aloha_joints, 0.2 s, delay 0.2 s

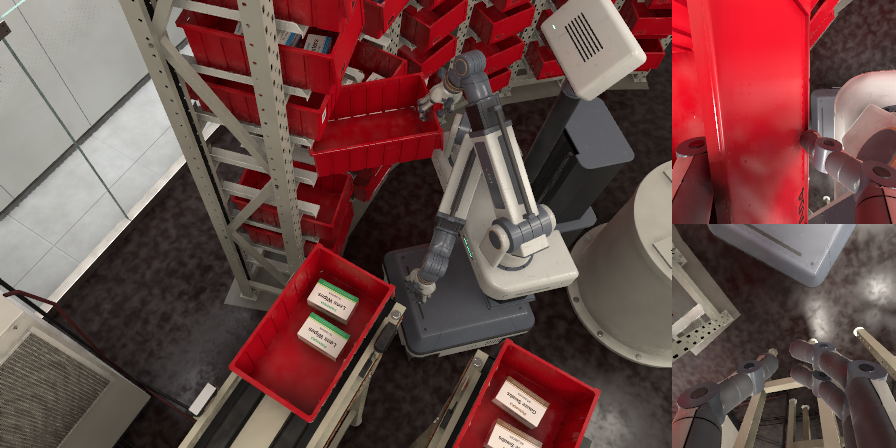R joints -56 72 12 -8 -70 -62, 311 160 711, 12 -4 -99, -49 86 -10, 10, tips 0 -14 145, 12 13 146, -12 13 146. L joints -78 125 53 -15 -113 63, 198 -243 1128, 27 -14 -95, -95 12 -29, 19, tips 0 22 145, 12 -15 146, -12 -12 146. Torso joints 578. Camera 713 757 2442, -10 -46 -88, -98 22 0
[-1.360, 2.187, 0.053, -0.259, -1.970, 1.094, 0.15, 0.000, 0.022, 0.145, 0.012, -0.015, 0.146, -0.012, -0.012, 0.146, -0.974, 1.257, 0.012, -0.134, -1.223, -1.076, 0.08, 0.000, -0.014, 0.145, 0.012, 0.013, 0.146, -0.012, 0.013, 0.146, 0.578]

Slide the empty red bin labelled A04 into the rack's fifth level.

[-1.219, 2.259, 0.014, -0.201, -1.973, 0.758, 0.03, 0.000, -0.001, 0.135, 0.012, 0.001, 0.138, -0.012, 0.003, 0.139, -0.975, 1.256, 0.012, -0.134, -1.224, -1.076, 0.08, 0.000, -0.014, 0.145, 0.012, 0.013, 0.147, -0.012, 0.013, 0.147, 0.578]
